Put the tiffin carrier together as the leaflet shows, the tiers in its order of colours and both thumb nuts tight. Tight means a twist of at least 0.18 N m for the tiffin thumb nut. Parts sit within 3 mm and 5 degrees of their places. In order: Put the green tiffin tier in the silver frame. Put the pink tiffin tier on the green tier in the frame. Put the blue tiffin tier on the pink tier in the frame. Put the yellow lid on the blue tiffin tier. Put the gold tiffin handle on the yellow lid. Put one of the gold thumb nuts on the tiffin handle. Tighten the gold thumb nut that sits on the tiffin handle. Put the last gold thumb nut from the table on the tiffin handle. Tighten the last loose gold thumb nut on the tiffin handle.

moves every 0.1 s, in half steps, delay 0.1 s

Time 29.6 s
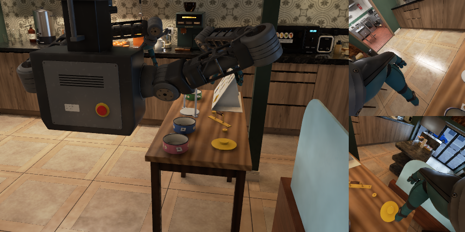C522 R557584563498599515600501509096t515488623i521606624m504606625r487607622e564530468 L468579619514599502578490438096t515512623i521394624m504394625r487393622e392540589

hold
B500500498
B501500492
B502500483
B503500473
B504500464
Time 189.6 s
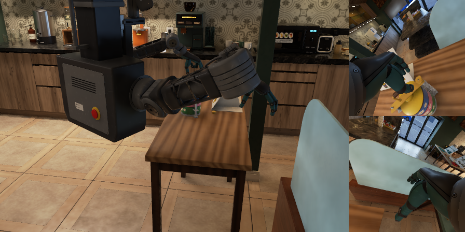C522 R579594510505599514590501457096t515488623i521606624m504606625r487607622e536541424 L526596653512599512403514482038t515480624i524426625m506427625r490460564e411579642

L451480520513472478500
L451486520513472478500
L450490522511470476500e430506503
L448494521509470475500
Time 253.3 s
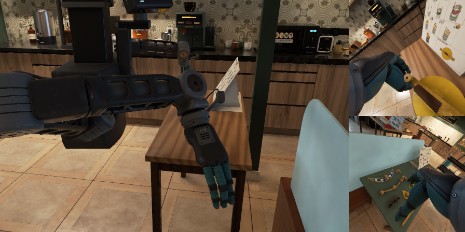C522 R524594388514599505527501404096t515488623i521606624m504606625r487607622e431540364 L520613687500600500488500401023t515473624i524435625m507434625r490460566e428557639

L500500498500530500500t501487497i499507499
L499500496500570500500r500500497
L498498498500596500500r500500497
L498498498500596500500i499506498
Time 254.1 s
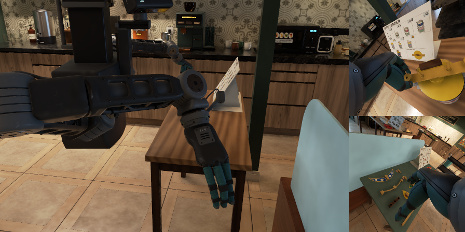C522 R524594388514599505527501404096t515488623i521606624m504606625r487607622e431540364 L519613686500600500413500450020t516471624i524436625m506435625r490460559e417559637

L500500500500588500500
L502500500500592500500r500499498
L502500500500600500500
L502500500500608500500
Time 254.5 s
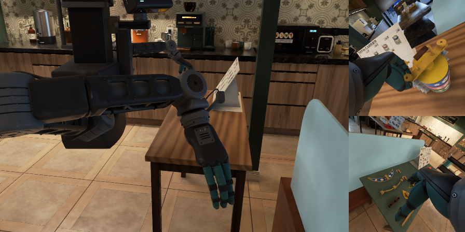C522 R524594388514599505527501404096t515488623i521606624m504606625r487607622e431540364 L519613687500600500402500519020t515471624i524436625m507436625r490458556e426568640

L504500501500590498500
L504500499500550500500
hold
hold
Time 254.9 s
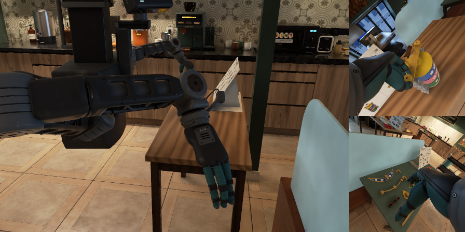C522 R524594388514599505527501404096t515488623i521606624m504606625r487607622e431540364 L519613687501600500418501557020t515472624i524437625m507436625r490458556e438572642

hold
L502494498500494500500t500494499i500502500m500502500r500499500
L504490499502482500500t500499500i500499500m500500501r500500501
L502490500502444500500t500502500i500498500m500498500r500501500
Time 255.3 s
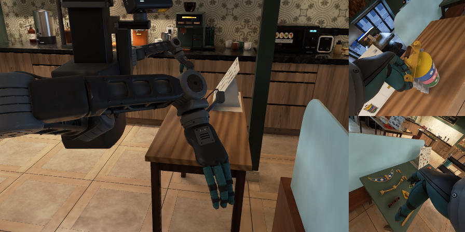C522 R524594388514599505527501404096t515488623i521606624m504606625r487607622e431540364 L520613687501600500415501553022t515474625i524437625m507436626r490457556e437571642

L500496502502410502500t500503500i500495500m500496500r500501500
L496500499500396500500t501503499i500494500m500493499r500501502e408468480
L498502498500400500500i500494500r500501505
L500498498500406498500t500501500m500497500r500500507
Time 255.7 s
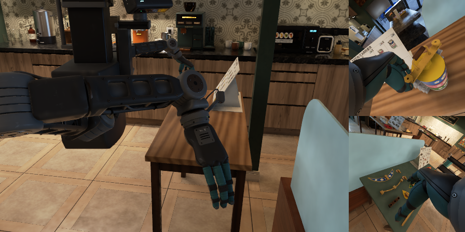C522 R524594388514599505527501404096t515488623i521606624m504606625r487607622e431540364 L520612687499600500400499491032t515477624i524431625m507430625r490459558e421565639

L500498500500414498500r500501506
L500498498500416498500r500500505
L502500498500416500500
L502500498500414500500r500500502e518478500
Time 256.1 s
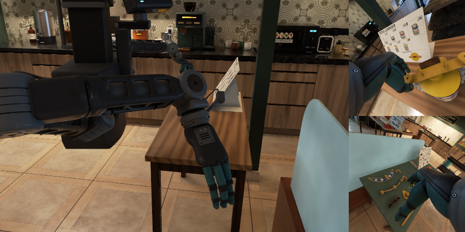C522 R524594388514599505527501404096t515488623i521606624m504606625r487607622e431540364 L520612686499600500428500431033t515477625i524429625m507429625r490459565e418555636

L502500500500412500500e527500508
L502498502500402500500
L503498503500398500500
L502500502502428500500
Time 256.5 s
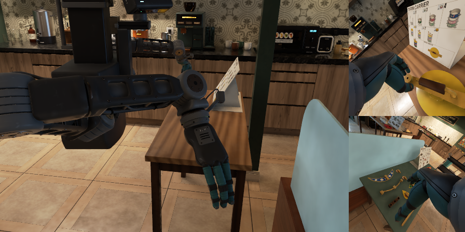C522 R524594388514599505527501404096t515488623i521606624m504606625r487607622e431540364 L520612687500600500485500401033t515477625i524429625m507429625r490460566e426557639

hold
L498500502500494500500
hold
hold
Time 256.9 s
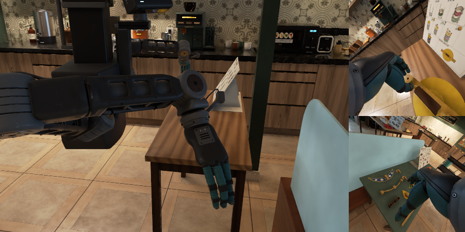C522 R524594388514599505527501404096t515488623i521606624m504606625r487607622e431540364 L520612687500600500492500400033t515477625i524429625m507429625r490460566e429558639

hold
L496508501500502500500t500493500i500505500m500506500
L494512501500504500500t500496500i500504500m500503500
L494510501500504500500t500493499i500502500m500503499r500500499
